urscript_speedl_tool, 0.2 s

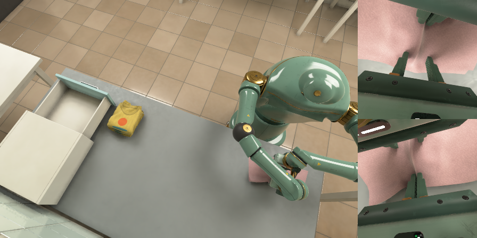R 452 1043 102, 10 97 23, 93 -1 -37, 2. L 479 1046 179, 1 100 0, -93 1 37, 42. Base. Camera 1060, -2 92 39, 100 2 0

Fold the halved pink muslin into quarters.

speedl(in_tool([0.000, 0.000, 0.000, 0.00, 0.00, 0.00]), a=5) # right
rq_move(255) # right
speedl(in_tool([0.002, 0.000, 0.006, 0.00, 0.00, 0.00]), a=5) # left
rq_move(158) # left
set_base([0.000, 0.000, 0.00])
